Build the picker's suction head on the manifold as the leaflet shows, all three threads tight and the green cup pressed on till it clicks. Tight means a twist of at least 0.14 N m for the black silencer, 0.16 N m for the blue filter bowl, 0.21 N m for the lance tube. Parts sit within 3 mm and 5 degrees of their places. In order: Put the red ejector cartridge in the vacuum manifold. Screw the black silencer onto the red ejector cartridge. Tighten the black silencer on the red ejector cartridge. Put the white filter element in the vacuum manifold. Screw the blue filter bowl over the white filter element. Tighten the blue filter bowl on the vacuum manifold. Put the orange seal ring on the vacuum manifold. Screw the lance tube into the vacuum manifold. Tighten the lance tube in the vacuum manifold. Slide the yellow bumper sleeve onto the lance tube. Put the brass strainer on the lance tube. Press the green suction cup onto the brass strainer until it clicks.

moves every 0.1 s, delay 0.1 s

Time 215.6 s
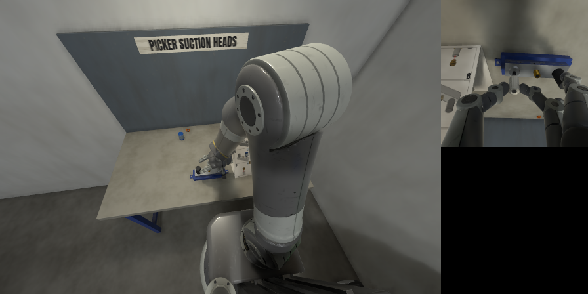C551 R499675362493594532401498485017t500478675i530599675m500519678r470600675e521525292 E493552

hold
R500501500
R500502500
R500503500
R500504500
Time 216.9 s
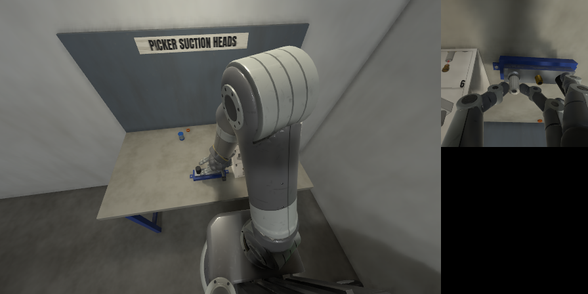C551 R499681362494594532401498485017t500478675i530599675m500519678r470600675e516527297 E493552

hold
R500500500
hold
hold
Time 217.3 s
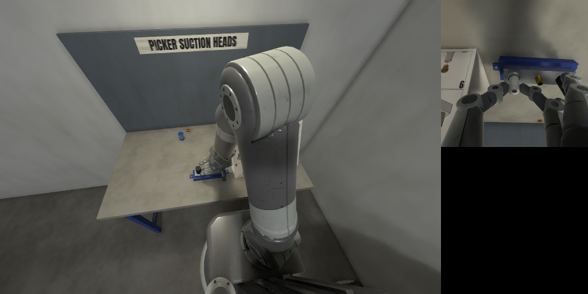C551 R499681362493594532401498485017t500478675i530599675m500518678r470600675e516528298 E493552

Rt500503499m500495498
Rt500500501m500499500
Rt500498500m500502500
Rt500497500m500503500
Rt500496500m500504500
Rt500492500i500507496m500509500r500507496
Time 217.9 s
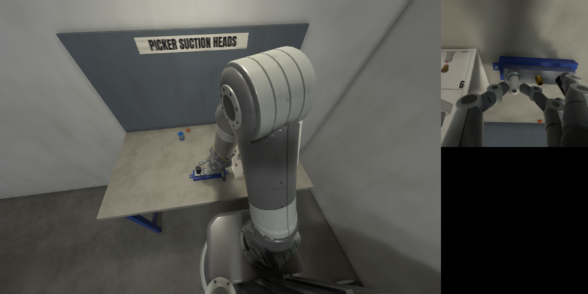C551 R499681362493594532401498485021t500476676i530599675m500521678r470600675e516528298 E493552

Rt500484500i500515491m500516500r500515491
Rt500485500i500515490m500516500r500515490
Ri500512491m500512500r500512491
Ri500509493r500509493
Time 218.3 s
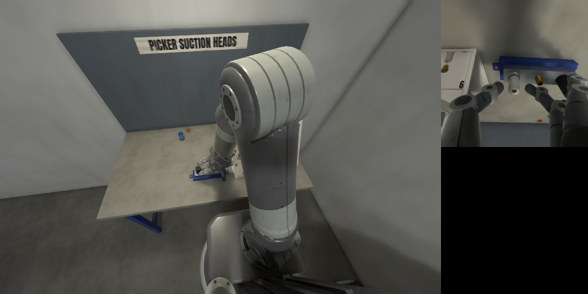C551 R499681362493594532401498485048t500463676i530612668m500535678r470612667e516528298 E493552

Ri500510492r500510492
hold
Rt500499500
Ri500502498
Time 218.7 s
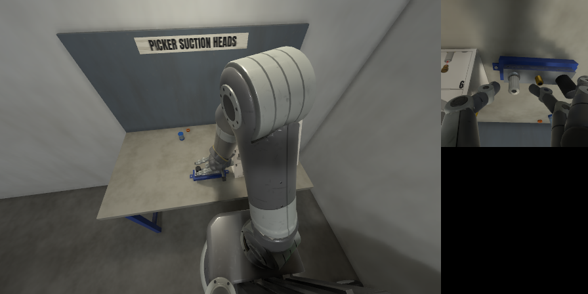C551 R499681362493594532401498485059t500458676i530622659m500540678r470622659e516528298 E493552

Rr500501499
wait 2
R500489500
R498478502
R490472510498502501500
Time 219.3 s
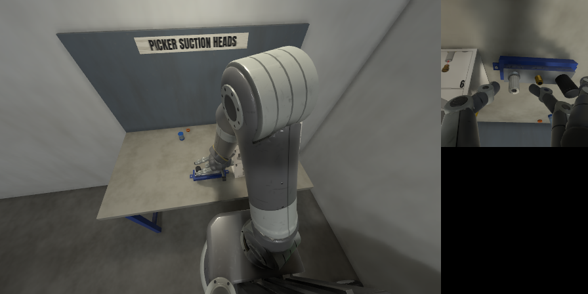C551 R499680362493594532401498484059t500458676i530625657m500540678r470625657e517527296 E493552

R479472521497505502500e507497494
R469477532496507502500e493503506
R461482539495507503500e485508520
R460488543494508503500
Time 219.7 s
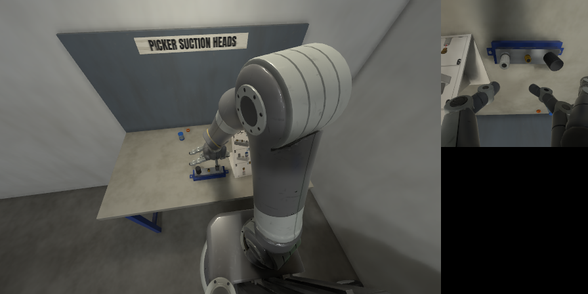C551 R492669369493595530401496489059t500458676i530625657m500540678r470625657e520525293 E493552

R460492544494508503500
R458495543495508503500
R458496543495508503500
R459498544495508503500
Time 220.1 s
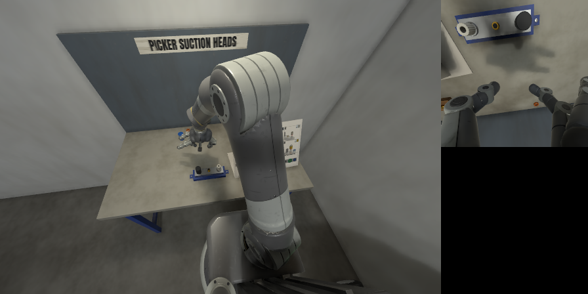C551 R472664389493597521400492504059t500458676i530625657m500540678r470625657e510533307 E493552

R460500545495508503500
R460502544495508503500
R460503542496508503500
R464505539496507503500
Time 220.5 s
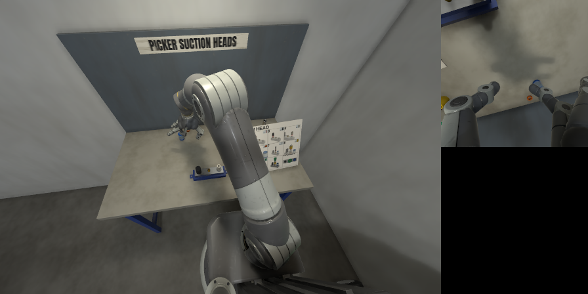C551 R454664409492599513402490518059t500458676i530625657m500540678r470625657e499547323 E493552

R468506535496507502500
R472508532497506502500
R474510529498505502500
R477511526498505502500
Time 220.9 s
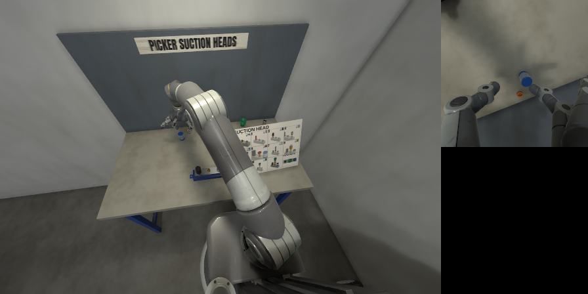C551 R439667424491599507405489529059t500458676i530625657m500541678r470625657e491567337 E493552

R482515521499504502500
R485518516499503501500
R491517510
R496515505
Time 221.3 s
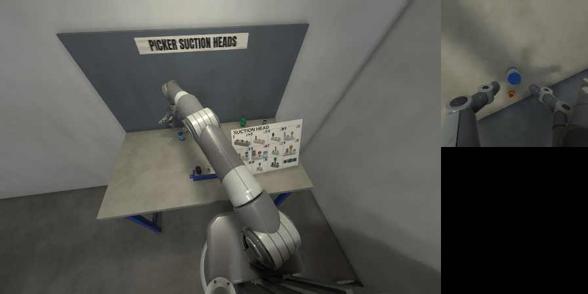C551 R431672432490599504407489535059t500458676i530625657m500541678r470625657e486590346 E493552

R499508502
R500503501
hold
hold
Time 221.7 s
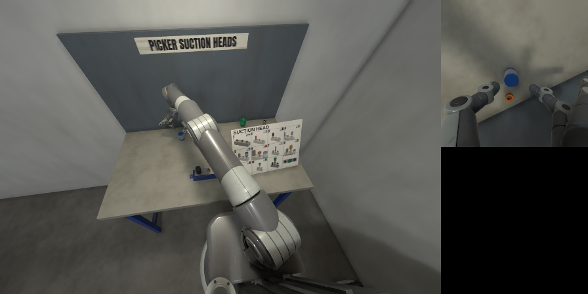C551 R429678434490599504407489536059t500458676i530625657m500541678r470625657e485595347 E493552

hold
hold
R501504500
R501509500
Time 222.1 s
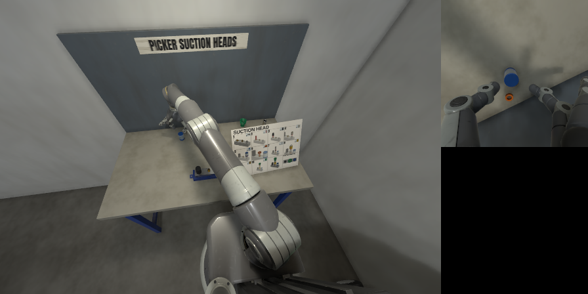C551 R429678434490599504407489536059t500458676i530625657m500541678r470625657e486594347 E493552

R501514500
R501516500
R501517500
R500515500
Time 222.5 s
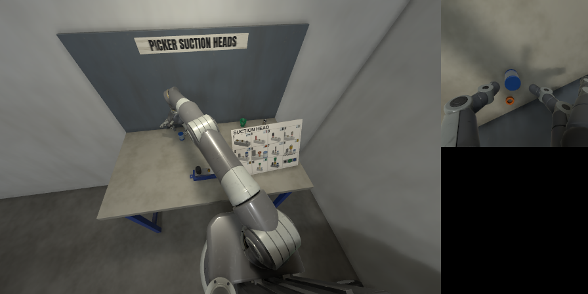C551 R430683434490599504407489536059t500458676i530625657m500541678r470625657e485596348 E493552

R500511500
R500506500
R500503500
R500502500
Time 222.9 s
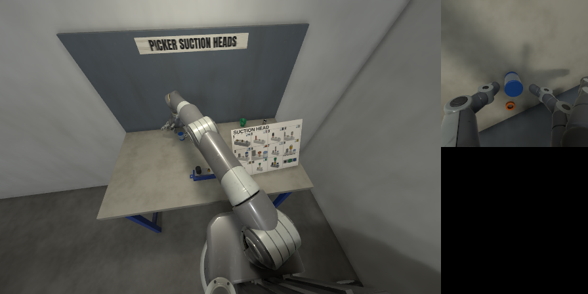C551 R430689434490599504407489536059t500458676i530625657m500541678r470625657e485598348 E493552

hold
hold
hold
Rt500505500m500495500
R501500500
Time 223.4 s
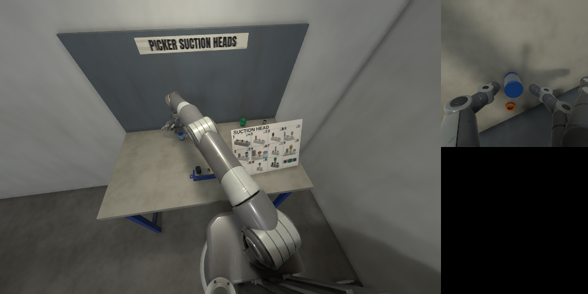C551 R429689434490599504407489536059t500458676i530625657m500541678r470625657e485599348 E493552

Rt500505500m500495500
Rt500505500m500495500
Rt500505500m500495500
Rt500505500m500495500
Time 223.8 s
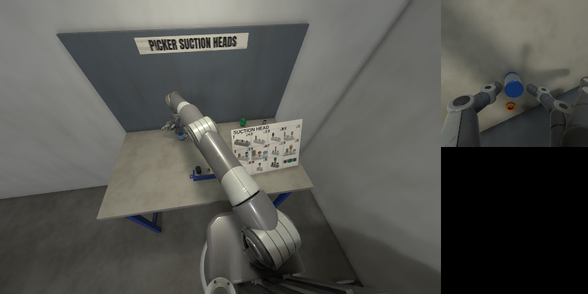C551 R430689434490599504407489536047t500463676i530625657m500534678r470625657e485599348 E493552

Rt500505500m500495500
Rt500505500m500495500
Rt500505500m500495500
Rt500505500m500495500
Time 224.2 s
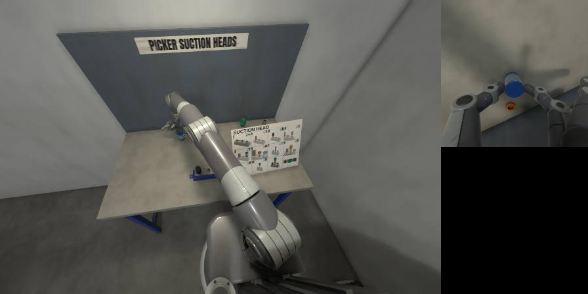C551 R430689434490599504407489536035t500469676i530625657m500528678r470625657e485599348 E493552

Rt500501500m500498500
Rt500504499i500497503m500492498r500497503
Rt500508497i500493506m500487495r500493506
Rt500509497i500493506m500485495r500493506
R500499500t500511497i500492506m500485495r500492506
R500496500i500492506r500492506
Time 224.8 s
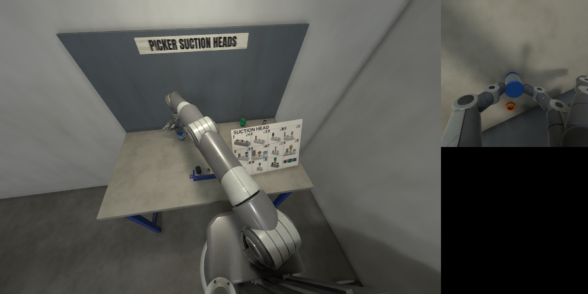C551 R430689434490599504407489536032t500470676i530621661m500526678r470620661e485599348 E493552

R501494500i500492506r500492506
R501492500i500492505r500492505
R500492500i500492505r500492505
R500493500i500492505r500493504
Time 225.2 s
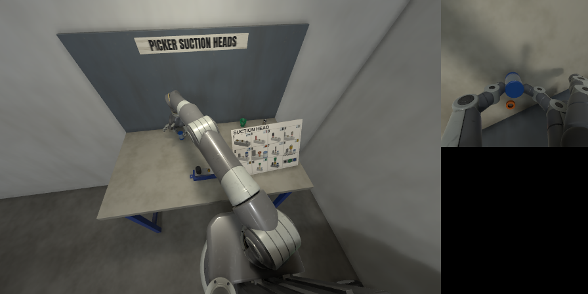C551 R430687434490599504407489536032t500471676i530610668m500526678r470610669e485597348 E493552

R500495500i500492505r500493504
R500497500
R500498500r500495503
hold
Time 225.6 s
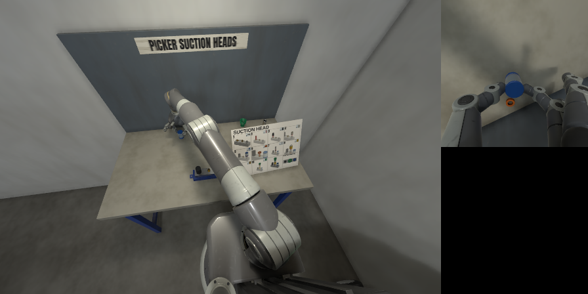C551 R430685434490599504407489536032t500471676i530601674m500526678r470601673e486596348 E493552

hold
hold
R503491497500498500500
R506480493500495500500
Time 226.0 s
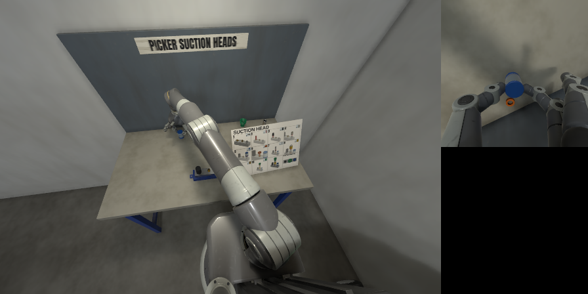C551 R430685434490599504407489536032t500471676i530600675m500526678r470599675e486596348 E493552

R514473485500490500500
R522473478500485499500
R529474471500480498500e515445479
R533476466500477497500
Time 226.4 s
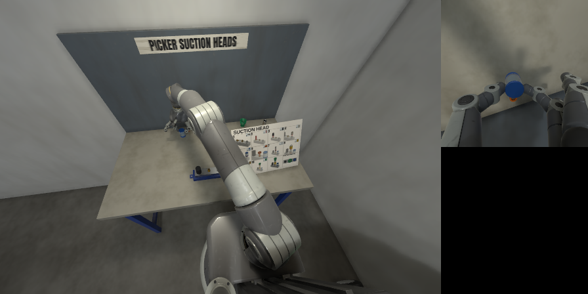C551 R437673427489599503402489518032t500471676i530600675m500526678r470598675e490579343 E493552

R536479463500474497500
R538481461499472498500
R540484459499472498500
R540485459499471498500
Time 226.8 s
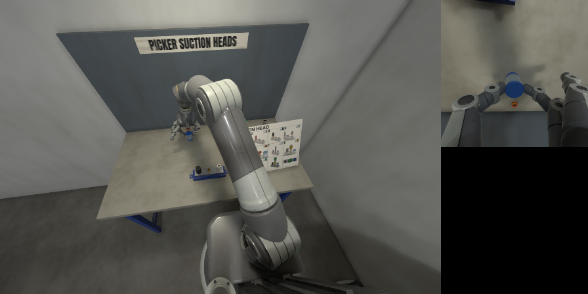C551 R453664410491600500403492477032t500471676i530600675m500526678r470598675e500555333 E493552

R540487458499470498500
R541488458498471498500
R541490458498471498500
R541491459498470498500
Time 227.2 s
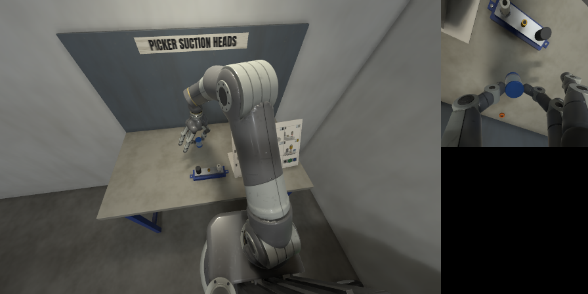C551 R471659392494600497422493437032t500471676i530600675m500526678r470598675e514540321 E493552

R540494459498471499500
R539497460497472499500
R535501464497474499500
R530505469498478500500
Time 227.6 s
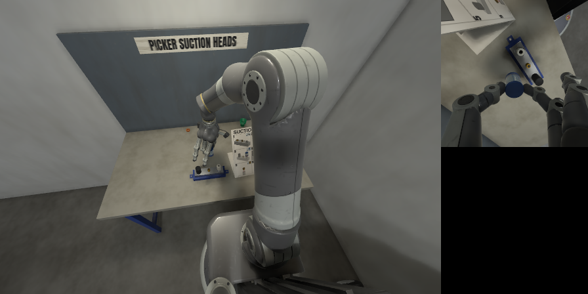C551 R487656376497600494452493413032t500471676i530600675m500526678r470598675e525530308 E493552

R524510475498483500500
R518514482498487500500
R510516490499492500500
R504515496
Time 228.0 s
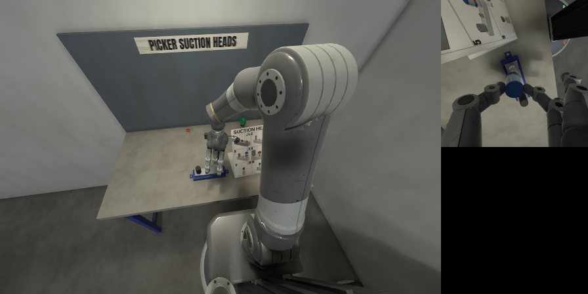C551 R498661364498600491480491402032t500471676i530600675m500526678r470598675e529527302 E493552

R502510499
R501504500
hold
R500500500
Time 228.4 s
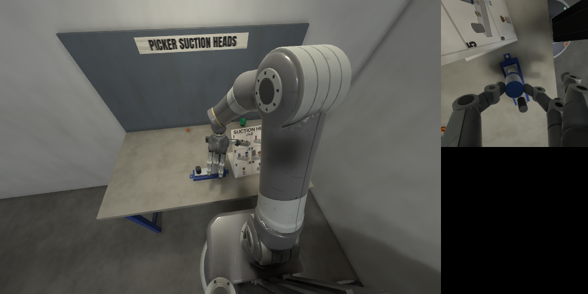C551 R499665363498600491481491402032t500471676i530600675m500526678r470598675e529528304 E493552

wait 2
R499501500
R499503500
R499504500
R500504499
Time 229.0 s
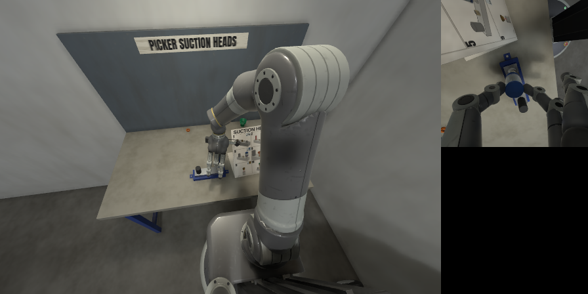C551 R498666363499600491480491402032t500471676i530600675m500526678r470598675e529528305 E493552

R500505499
R500507500
R500509501
R500510500
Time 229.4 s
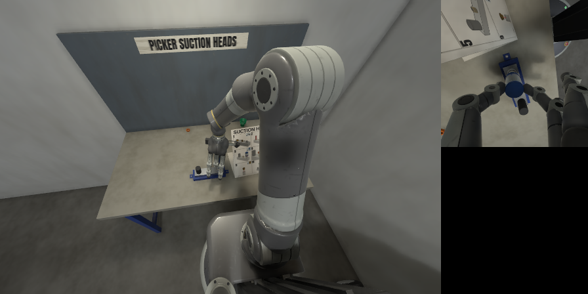C551 R498668363499600491480491402032t500471676i530600675m500526678r470598675e529529306 E493552

R500513500
R500515500e494505510
R500513500
R500510499
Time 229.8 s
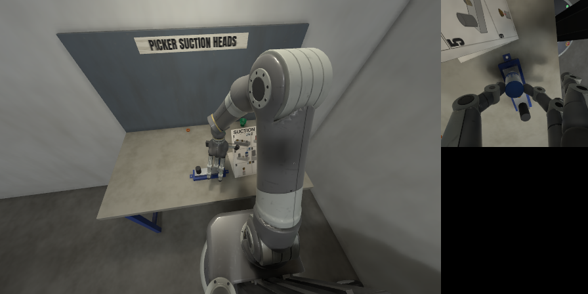C551 R498674363499600491480491402032t500471676i530600675m500526678r470598675e527531310 E493552

R501506500
R501504500
R500503500
R500502500
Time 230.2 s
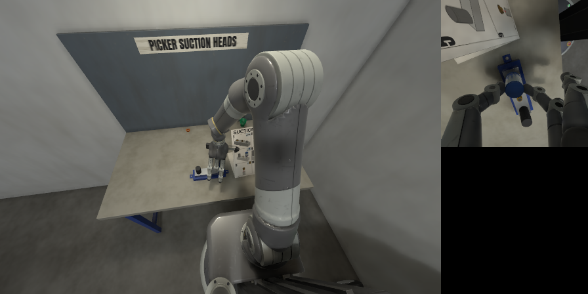C551 R499677363499600491480491402032t500471676i530600675m500526678r470598675e527532313 E493552

hold
hold
R500502500500512500500
R500502500500525500500
R500501500500536500500
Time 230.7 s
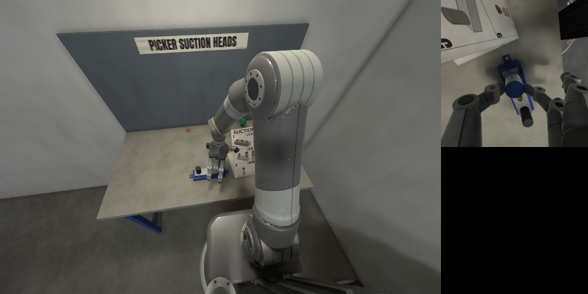C551 R499678363498600491473491404032t500471676i530600675m500526677r470598675e526532313 E493552

R500501500499542500500
R500501500499539500500
R500501499500531500500
R500501499500517500500
